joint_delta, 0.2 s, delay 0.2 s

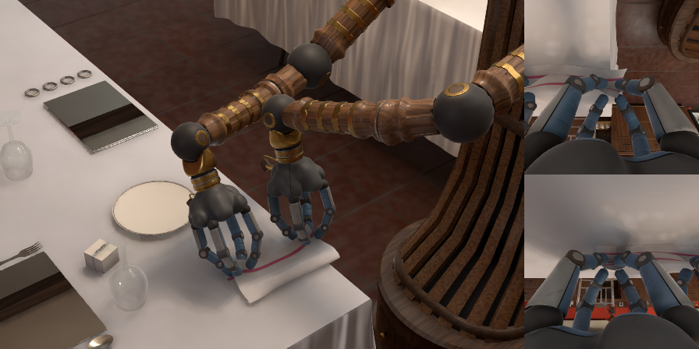R joints 11 47 -33 56 58 -86 -118, 837 -22 792, 0 58 -82, -71 57 41, 26, tips 0 -23 180, 19 0 178, 0 22 178, -22 0 178. L joints 7 80 -108 81 77 -90 122, 658 -13 793, 0 35 -94, -71 -66 -25, 26, tips 0 22 180, 24 0 180, 0 -23 179, -23 -1 178. Torso joints 316. Camera 1600 1093 2076, -47 -64 -61, -80 60 -1

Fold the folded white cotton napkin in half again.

R500500500500500500500501t500501498i503500498m500500498r501500499 L500500500500500500500505t500503499i501500498m500498500r498501500
